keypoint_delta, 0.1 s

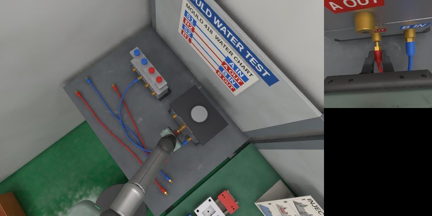R 80 1086 80, 28 90 34, 62 10 -78, 16. Camera 1137, 1 98 20, 100 -1 0

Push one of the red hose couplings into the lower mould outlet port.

R508500506511500489491498514
